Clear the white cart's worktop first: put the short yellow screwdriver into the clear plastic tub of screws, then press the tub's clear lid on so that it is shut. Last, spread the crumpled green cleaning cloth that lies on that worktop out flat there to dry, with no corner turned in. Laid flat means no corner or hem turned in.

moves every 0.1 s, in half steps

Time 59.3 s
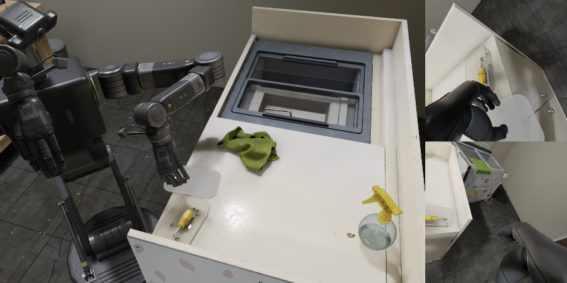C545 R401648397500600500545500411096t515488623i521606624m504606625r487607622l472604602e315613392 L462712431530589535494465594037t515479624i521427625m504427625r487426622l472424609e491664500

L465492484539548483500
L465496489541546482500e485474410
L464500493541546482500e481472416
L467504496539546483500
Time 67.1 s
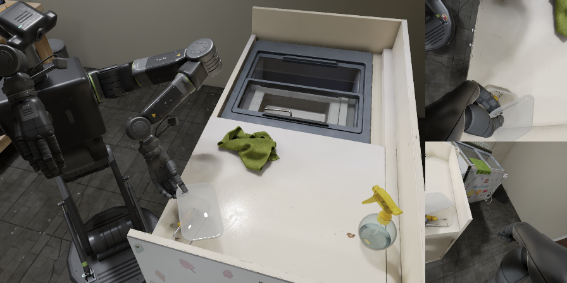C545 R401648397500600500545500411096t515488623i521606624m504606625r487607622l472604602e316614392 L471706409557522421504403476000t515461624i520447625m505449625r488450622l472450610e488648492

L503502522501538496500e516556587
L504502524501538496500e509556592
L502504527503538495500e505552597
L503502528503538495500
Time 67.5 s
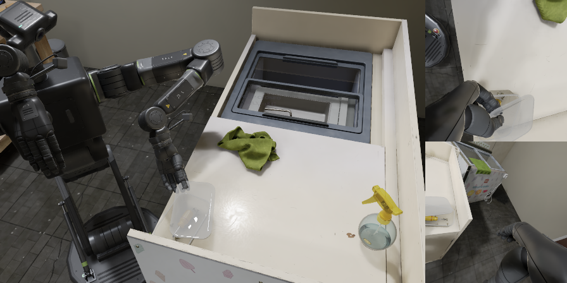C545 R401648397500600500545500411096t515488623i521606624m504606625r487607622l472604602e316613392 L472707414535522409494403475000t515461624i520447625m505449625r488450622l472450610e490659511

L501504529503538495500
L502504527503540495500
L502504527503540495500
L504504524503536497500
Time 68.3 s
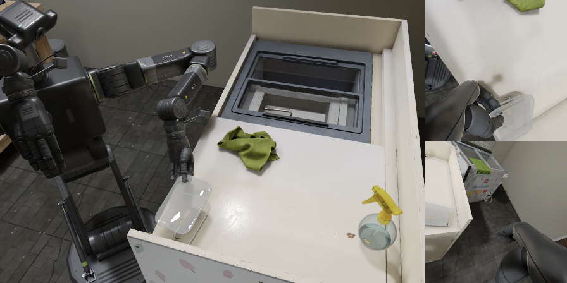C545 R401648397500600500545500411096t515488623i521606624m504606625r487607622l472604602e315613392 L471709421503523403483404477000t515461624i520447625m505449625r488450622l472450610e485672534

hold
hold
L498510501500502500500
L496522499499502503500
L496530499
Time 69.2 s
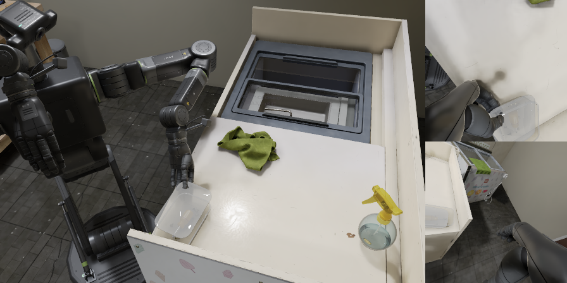C545 R401648397500600500545500411096t515488623i521606624m504606625r487607622l472604602e315613392 L471717421501523403485404477000t515461624i520447625m505449625r488451622l472450610e485672534

L497506499
hold
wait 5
L499500498
hold
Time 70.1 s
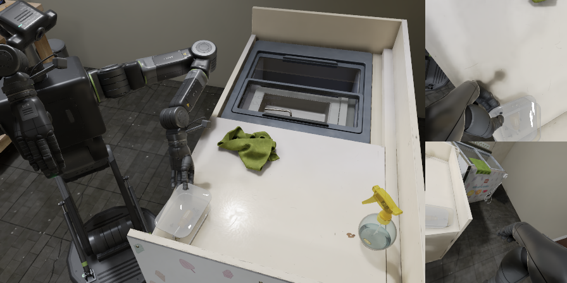C545 R401648397500600500545500411096t515488623i521606624m504606625r487607622l472604602e315613392 L471718421501523403485404477000t515461624i520447625m505448625r488450622l472450610e485672534

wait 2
Lt499495499i500502499m500501500
Lt500499500i500501500m500501500r500501500
Lt500501500i500499500m500499500r500499500l500499500
Lt500501500i500498500m500498500r500498500l500498500
Lt500502500i500497500m500497500r500497500l500497500
Lt500503500i500497500m500497500r500496500l500496500
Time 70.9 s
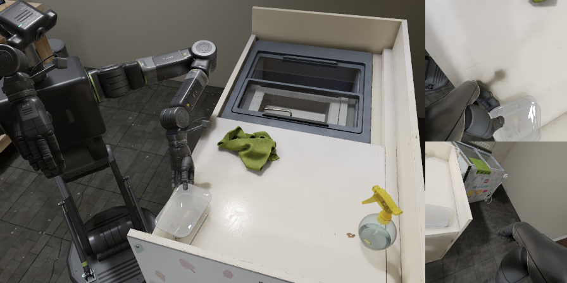C545 R401648397500600500545500411096t515488623i521606624m504606625r487607622l472604602e315613392 L471718421501523403485404477003t515464624i521444625m505446625r488448622l472448610e485672534

Lt500504500i500497500m500496500r500496500l500496500
Lt500502500i500497500m500494500r500495500l500495500
Li500497500r500492500l501494500
Lr500494500l500494500
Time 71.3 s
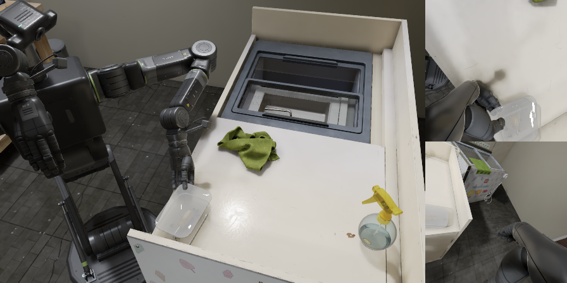C545 R401648397500600500545500411096t515488623i521606624m504606625r487607622l472604602e315613392 L471718421501523403485404477011t515467624i521441625m505441625r488442622l472442609e485672534

L499498509l500494500
L502498527m499498500
L504496539l500498500
L503496541m499497500
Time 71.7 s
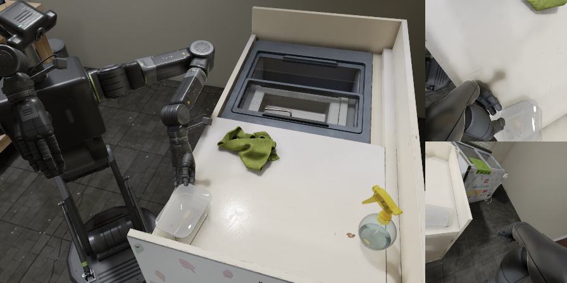C545 R401648397500600500545500411096t515488623i521606624m504606625r487607622l472604602e315613392 L472718425501523403485404477012t515467624i521440625m504440625r488438622l472436610e482675540

L502494533504500505500m500498501
L502488518512500511500
L501480504518498515500
L501478496521498518500t500501500m500501500
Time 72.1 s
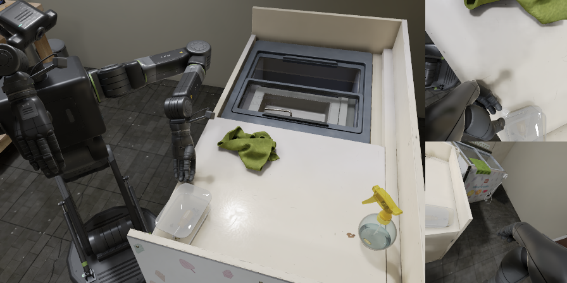C545 R401648398500600500545500411096t515488623i521606624m504606625r487607622l472604602e315613392 L472716431500530405492405470013t515467624i521439625m504438626r488438622l472436610e480677543

L498482494518498517500
L499488496
hold
hold
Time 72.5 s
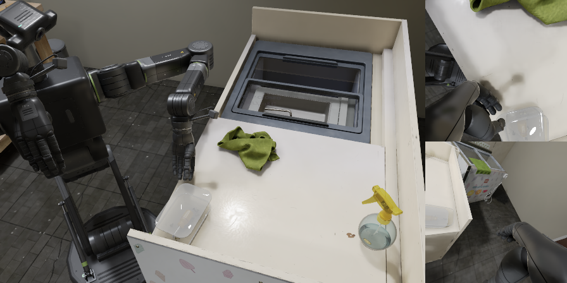C545 R401648397500600500545500411096t515488623i521606624m504606625r487607622l472604602e315613392 L472714430498537407500407463014t515468624i521439625m504439626r488438622l472436610e482675540

hold
L502500487
L506500475
L505498469
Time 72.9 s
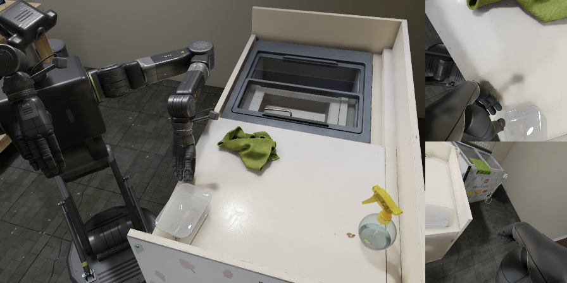C545 R401648397500600500545500411096t515488623i521606624m504606625r487607622l472604602e315613392 L473714428498537407499407463014t515468624i521439625m504439626r488438622l472436610e483673538

L501498470
L497498472
L496498474
L496498482
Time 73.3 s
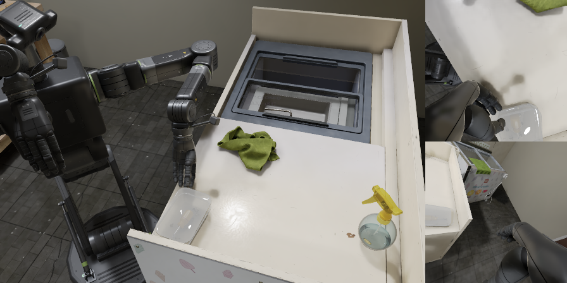C545 R401648397500600500545500411096t515488623i521606624m504606625r487607622l472604602e315613392 L473714422498537407499407463014t515468624i521439625m504439626r488438622l472436610e486670531

hold
hold
hold
hold
L502498514
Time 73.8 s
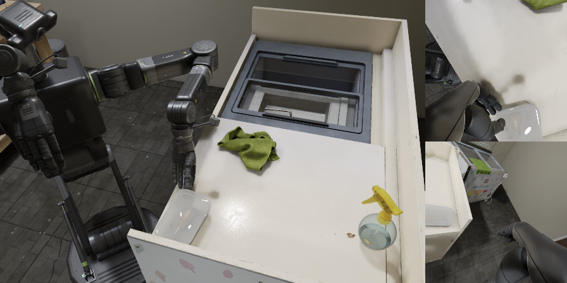C545 R401648397500600500545500411096t515488623i521606624m504606625r487607622l472604602e315613392 L473714421498537407499407463014t515468624i521439625m504439626r488438622l472436610e486670530

L510498524
L527496512500498494500
L544494487500494487500
L560494472503492482500
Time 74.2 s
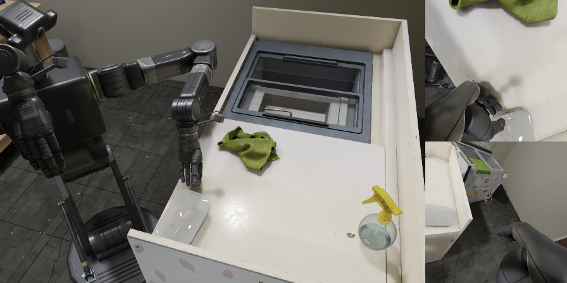C545 R401648398500600500545500411096t515488623i521606624m504606625r487607622l472604602e315613392 L480714423503537407495407463014t515468624i521439625m504439626r488438622l472436610e485671533

L567494465502492480500
L555496469501492485500
L537496477501494489500
L513496483
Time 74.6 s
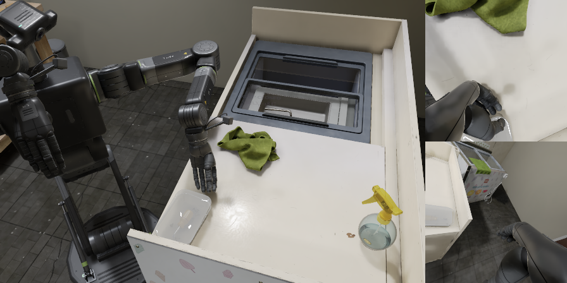C545 R401648397500600500545500411096t515488623i521606624m504606625r487607622l472604602e315613392 L491713417511538408488409461014t515468624i521439625m504439626r488438622l472436610e487668527

L499496485
L495498485
L496498482
L496498482
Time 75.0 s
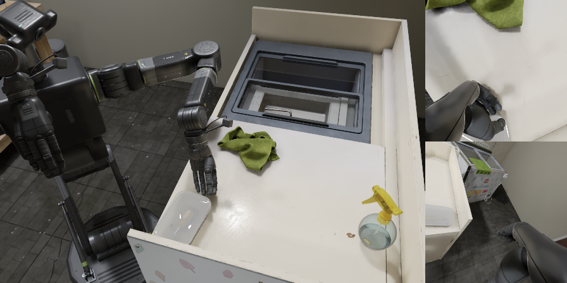C545 R401648397500600500545500411096t515488623i521606624m504606625r487607622l472604602e315613392 L491713414511537408488409461014t515468624i521439625m504439626r488438622l472436610e488667523

L497498484
hold
hold
hold
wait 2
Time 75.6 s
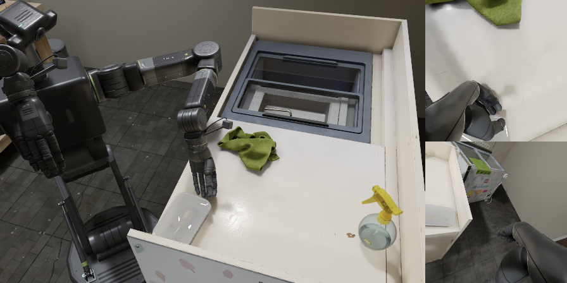C545 R401648397500600500545500411096t515488623i521606624m504606625r487607622l472604602e315613392 L491713412511537408488409461014t515468624i521439625m504439626r488438622l472436610e489666521

hold
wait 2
L494498515
L485500530
L459502541500498500500
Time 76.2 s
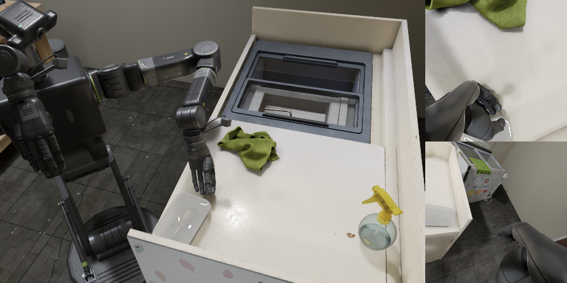C545 R401648397500600500545500411096t515488623i521606624m504606625r487607622l472604602e315613392 L489713416511537408488409461014t515468624i521439625m504439626r488438622l472436610e488667524

L432502542501494502500
L409502532502484506500
L398502517503478508500
L394502491504472511500e520462413
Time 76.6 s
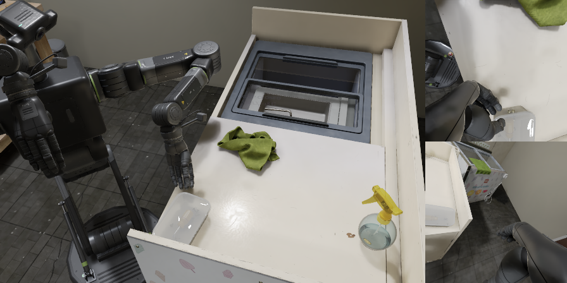C545 R400648397500600500545500411096t515488623i521606624m504606625r487607622l472604602e315613392 L471714422520539410496409460014t515468624i521439625m504439626r488438622l472436610e488667524

L401500467504468513500e517442368
L419498440504466513500
L439498423504466513500
L460498425504468513500
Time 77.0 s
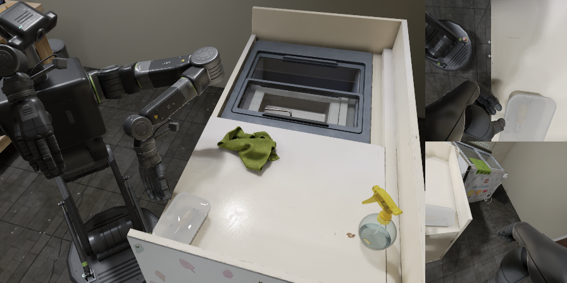C545 R401648397500600500545500411096t515488623i521606624m504606625r487607622l472604602e316614392 L456714409537544418514410458014t515468624i521439625m504439626r488438622l472436610e490656494

L477498438502470512500
L493498460501480508500
L504496482
L509496495
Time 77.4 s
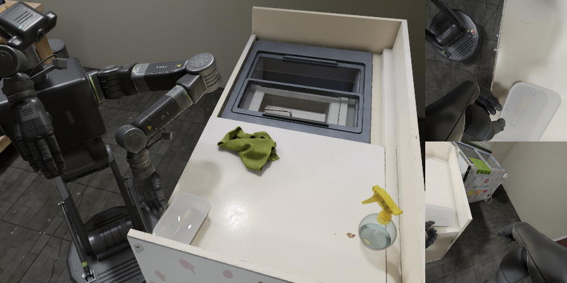C545 R401648397500600500545500411096t515488623i521606624m504606625r487607622l472604602e316614392 L456714402544547424523412459014t515468624i521439625m504439626r488438622l472436610e488654481

L506498500
L504498501
L504498501
hold
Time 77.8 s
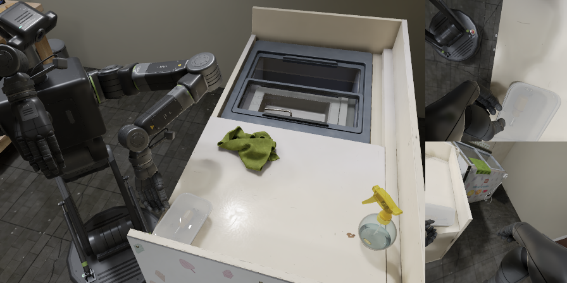C545 R401648397500600500545500411096t515488623i521606624m504606625r487607622l472604602e316614392 L457714402544547423523412459014t515468624i521439625m504439626r488438622l472436610e488654483

hold
hold
L491496505
L484490508501498502500
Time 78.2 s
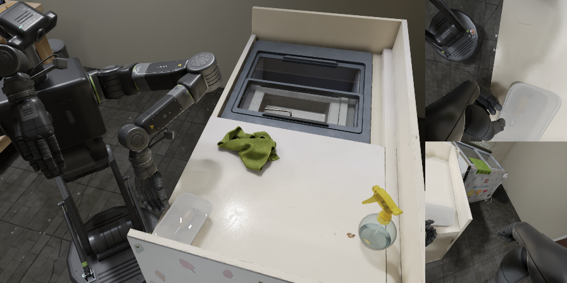C545 R401648397500600500545500411096t515488623i521606624m504606625r487607622l472604602e316614392 L457714403544547423523412459014t515468624i521439625m504439626r488438622l472436610e488654483

L487468504501488510500
L495448497502474518500
L506446492501466523500
L513460487501462527500
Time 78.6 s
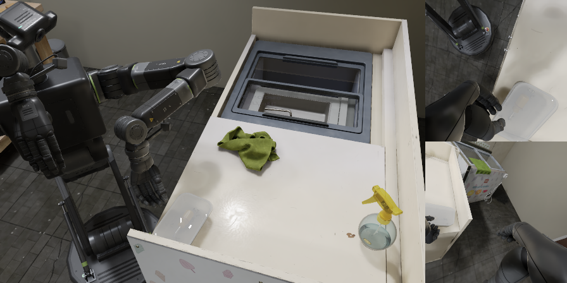C545 R401648397500600500545500411096t515488623i521606624m504606625r487607622l472604602e316614392 L457706402551554433542416465014t515468624i521439625m504439626r488438622l472436610e487651483

L524478484501458529500
L531492479502452533500e499498498
L535500478501450535500e502506499
L534500476501450535500e501508497
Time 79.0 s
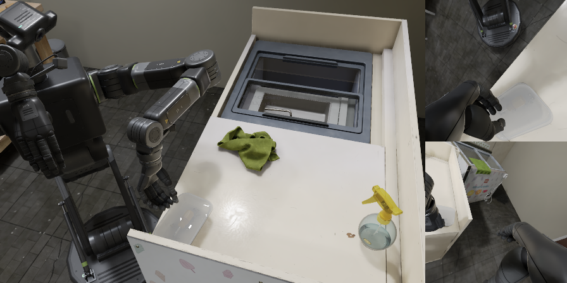C545 R401648397500600500545500411096t515488623i521606624m504606625r487607622l472604602e316614392 L464705399556568452570431483014t515468624i521439625m504439626r488438622l472436610e487651483

L535500478501452534500
L537500477502452533500
L537500477501452534500
L537500477501450535500
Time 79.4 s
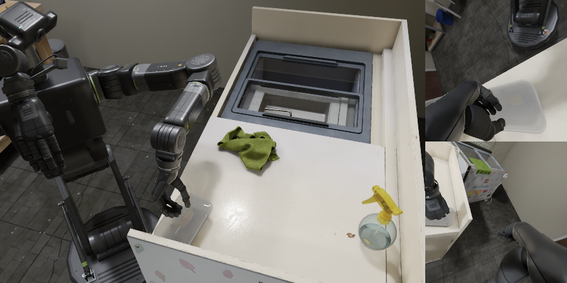C545 R401648397500600500545500411096t515488623i521606624m504606625r487607622l472604602e316614392 L472706395551581472586450510014t515468624i521439625m504439626r488438622l472436610e488654481

L537500479501450534500
L539502479501452534500
L537502479501452534500
L539502479501452535500e500510494
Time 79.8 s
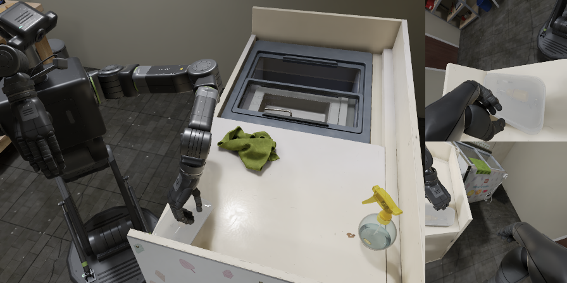C545 R401648397500600500545500411096t515488623i521606624m504606625r487607622l472604602e316614392 L480707391535593488587472541014t515468624i521439625m504439626r488438622l472436610e488658480

L537500479502452533500
L540500481502452533500
L538502481501452534500
L540504481501452534500
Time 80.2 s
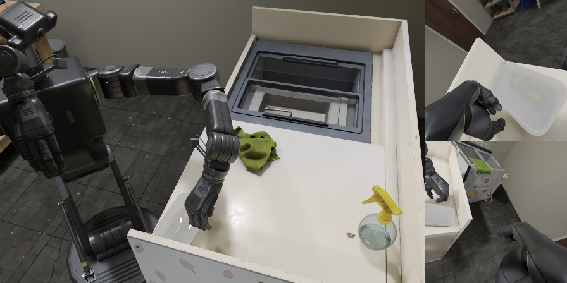C545 R401648397500600500545500411096t515488623i521606624m504606625r487607622l472604602e316614392 L488708387513599498572492569014t515468624i521439625m504439626r488438622l472436610e488661478

L531512486501458529500
L522520491501468521500
L508532497500482513500
L498538501e502514506
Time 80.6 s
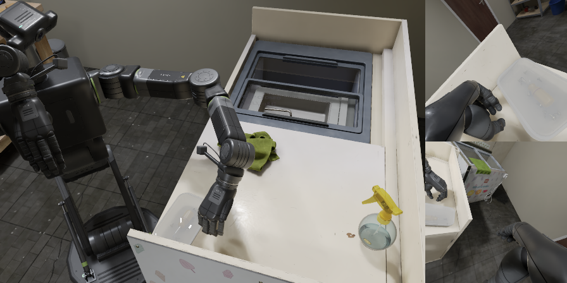C545 R401648397500600500545500411096t515488623i521606624m504606625r487607622l472604602e315614392 L491714385499600500557500582014t515468624i521439625m504439626r488438622l472436610e488665478

L494526502
L494508502499500498500
hold
hold
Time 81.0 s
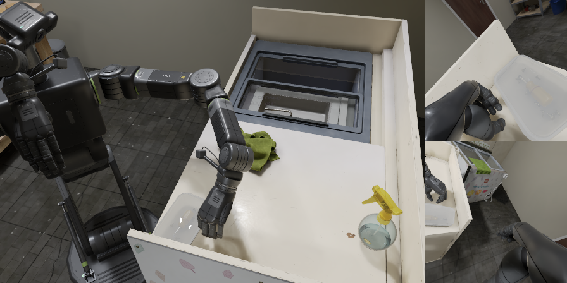C545 R401648397500600500545500411096t515488623i521606624m504606625r487607622l472604602e315614392 L491717386500600500557500582014t515468624i521439625m504439626r488438622l472436610e489666478

hold
L493496504
L489496506
L489496506
L489496506
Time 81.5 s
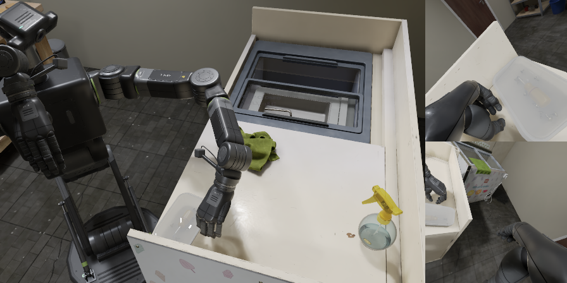C545 R401648397500600500545500411096t515488623i521606624m504606625r487607622l472604602e316614392 L490716386500600500557500582014t515468624i521439625m504439626r488438622l472436610e489665479

hold
L494498502
L496498501
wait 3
L494496502
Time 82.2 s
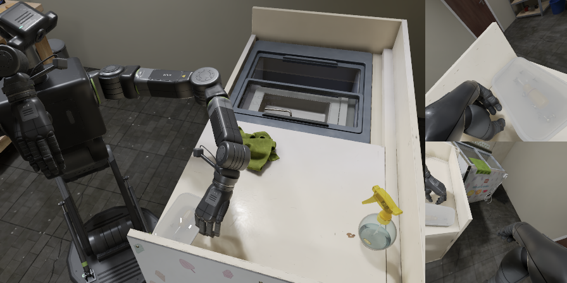C545 R401648397500600500545500411096t515488623i521606624m504606625r487607622l472604602e316614392 L489716387500600500557500582014t515468624i521439625m504439626r488438622l472436610e489665480

hold
L493498504
hold
hold
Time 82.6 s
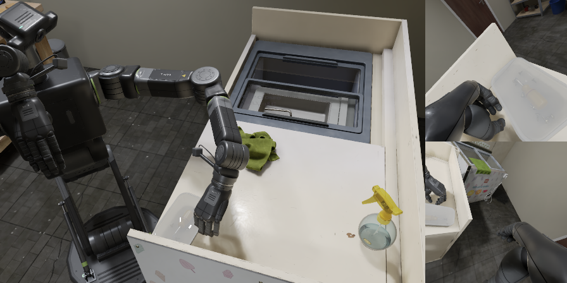C545 R401648397500600500545500411096t515488623i521606624m504606625r487607622l472604602e316614392 L488717387500600500557500582014t515468624i521439625m504439626r488438622l472436610e489665481

hold
L494496502
hold
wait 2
L501496497
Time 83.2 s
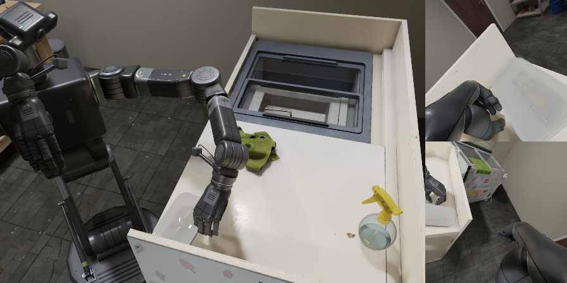C545 R401648397500600500545500411096t515488623i521606624m504606625r487607622l472604602e316614392 L488716387500600500557500582014t515468624i521439625m504439626r488438622l472436610e489665481

L507490496
L505474496
L494460502
L456464514
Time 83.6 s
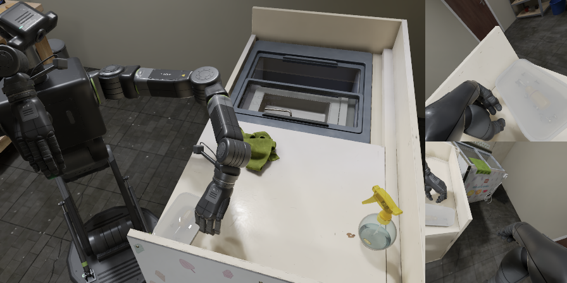C545 R401648397500600500545500411096t515488623i521606624m504606625r487607622l472604602e316614392 L489712387500600500557500582014t515468624i521439625m504439626r488438622l472436610e489664480

L422478526e506482538
L405492531e506482538
L413500529e504488532
L443502519e503500516
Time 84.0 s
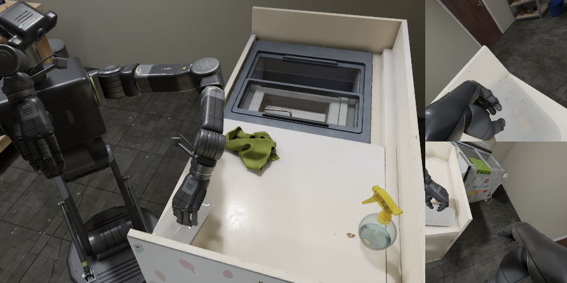C545 R401648397500600500545500411096t515488623i521606624m504606625r487607622l472604602e315614392 L472710392500600500557500582014t515468624i521439625m504439626r488438622l472436610e490661487

L477500508e501502504
hold
hold
hold
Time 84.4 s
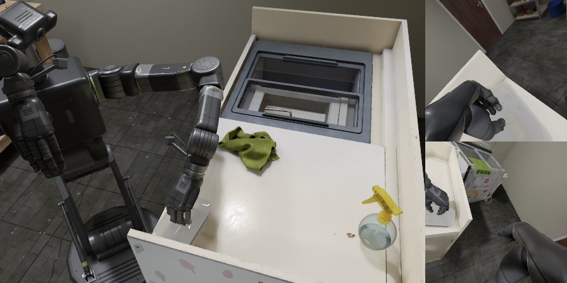C545 R401648397500600500545500411096t515488623i521606624m504606625r487607622l472604602e316614392 L470710393500600500557500582014t515468624i521439625m504439626r488438622l472436610e490661488

L496502501t500495500i500504500m500506499r500506500l500506500
L496508501
L498512501i500504500m500505500r500506499l500506500
L498512501t500496500i500504500m500504500r500506499l500506500
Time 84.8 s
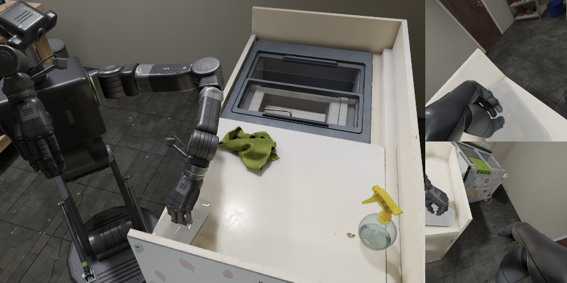C545 R401648397500600500545500411096t515488623i521606624m504606625r487607622l472604602e316614392 L470712393500600500557500582004t515463624i521443625m504444625r488444622l472442610e490662488

L498512501t500496500i500504500m500504500r500505500l500505500
L496512501t500496500i500504500m500504500
L496512501t500496500i500504500
L496516501t500495498i500502499
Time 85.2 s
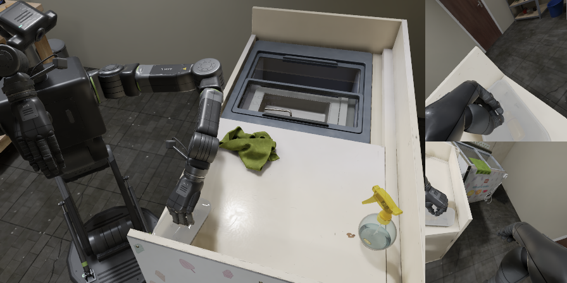C545 R401648397500600500545500411096t515488623i521606624m504606625r487607622l472604602e316613392 L470714393500600499557501582000t515460625i521447626m504449625r488449622l472447610e490663488

L498520501t501489496i500506498m500503499
L498524501t502483494i500509497m501505498
L497526499t502482494i499509497
L497528499
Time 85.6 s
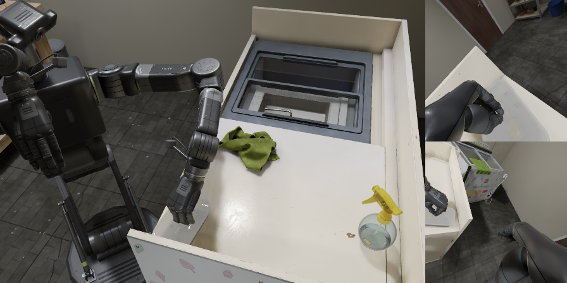C545 R400648398500600500545500411096t515488623i521606624m504606625r487607622l472604602e316613392 L470714393500600499557501582000t515458624i521449625m504451625r488449622l472447610e490663488

hold
Lt503485494
L499528498
hold
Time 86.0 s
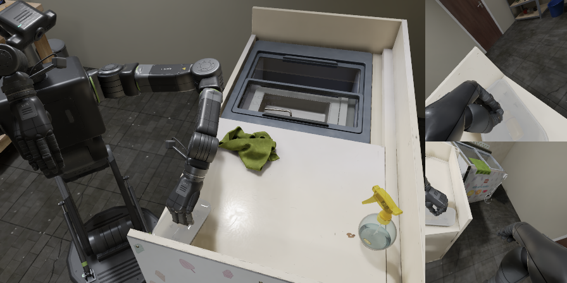C545 R400648398500600500545500411096t515488623i521606624m504606625r487607622l472604602e316614392 L470714393500600499557501582000t514456624i520449625m505451625r488449622l472447610e490663488

Lt503485494
L500522500
L498510501
L498496501
L498482501
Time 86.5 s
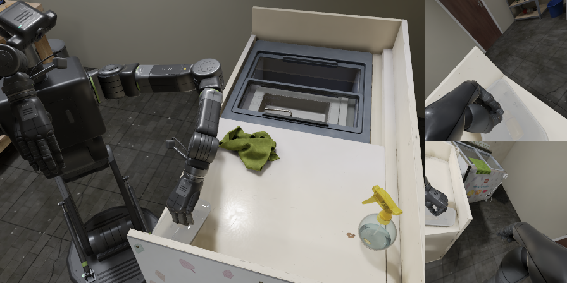C545 R401648397500600500545500411096t515488623i521606624m504606625r487607622l472604602e316614392 L470714393500600500557500582000t514456624i520449625m505451625r488449622l472447610e490663488

L520472489
L556474473
L580488461e489498455
L579502459
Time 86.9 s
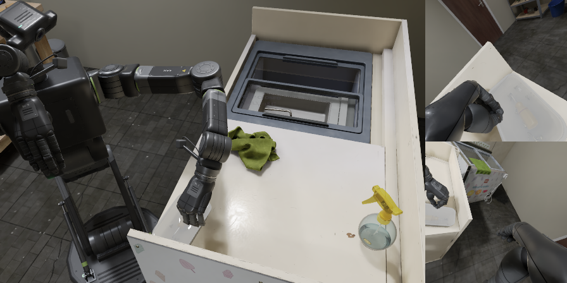C545 R401648397500600500545500411096t515488623i521606624m504606625r487607622l472604602e316613392 L480710388500600500557500582000t514456624i520448626m505451625r488449622l472447610e489662483

L559514468
L529532484
L506532498t502488495i500508497m500503498
L492516507t501497499i501502499m499500500
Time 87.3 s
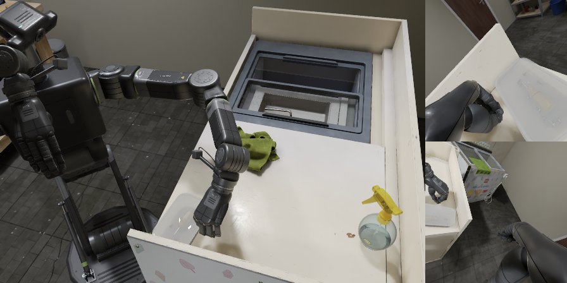C545 R401648397500600500545500411096t515488623i521606624m504606625r487607622l472604602e316613392 L488716384499600500557500582000t514456624i520448626m504451625r488449622l472447610e488665477

L485500507t501498499
L487498506t501498499i500502499
L489498504
L491498503
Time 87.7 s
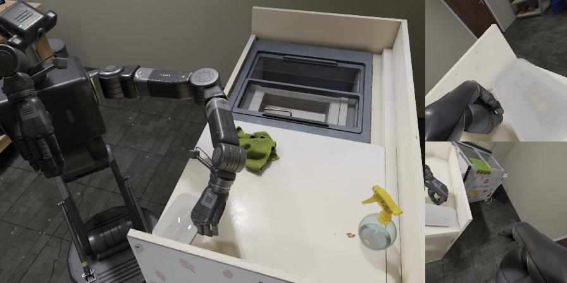C545 R401648397500600500545500411096t515488623i521606624m504606625r487607622l472604602e315613392 L486716385500600500557500582000t514458624i521448625m503450625r488449622l472447610e489666479

hold
hold
hold
hold
